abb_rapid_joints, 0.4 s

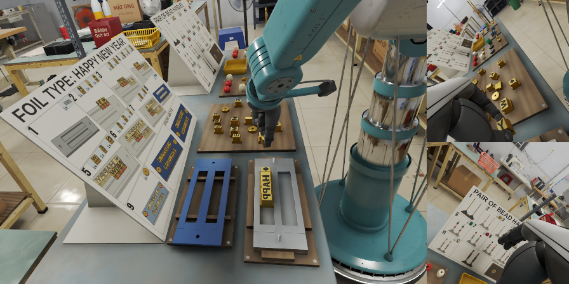R joints 41 8 -35 118 8 -114 38, 464 -89 320, 0 0 -100, 100 0 0, 96, tips 15 -12 123, 21 106 124, 4 106 125. L joints 52 77 -106 100 137 -14 -92, 289 349 49, 0 0 -100, -50 87 0, 6, tips 15 -32 124, 15 -61 126, 7 -45 65. Torso joints 427. Base. Camera 170 822 379, 38 -73 -56, -92 -38 -13
T_ROB_R: MoveAbsJ [41.4,7.9,-34.9,117.7,8.1,-114.2,38.3], vmax, fine, tool0;
T_ROB_R: g_MoveTo 96.0;
T_ROB_R: Set_thumb [15.0,-11.9,123.1];
T_ROB_R: Set_index [21.2,105.6,124.3];
T_ROB_R: Set_middle [4.0,106.1,125.3];
T_ROB_L: MoveAbsJ [52.0,76.8,-105.8,99.9,136.9,-13.7,-92.0], vmax, fine, tool0;
T_ROB_L: g_MoveTo 5.7;
T_ROB_L: Set_thumb [15.1,-31.9,124.2];
T_ROB_L: Set_index [15.5,-60.5,125.6];
T_ROB_L: Set_middle [6.7,-44.8,65.2];
Set_torso [426.5];
Set_base [0.0,0.0,0.0];

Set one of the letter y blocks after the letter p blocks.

T_ROB_L: MoveAbsJ [45.0,79.1,-99.9,100.6,144.2,-10.3,-96.4], vmax, fine, tool0;
T_ROB_L: g_MoveTo 0.0;
T_ROB_L: Set_thumb [17.1,-38.9,122.2];
T_ROB_L: Set_index [16.3,-54.2,123.4];
T_ROB_L: Set_middle [6.6,-44.7,65.0];
Set_base [-0.2,-0.1,0.0];
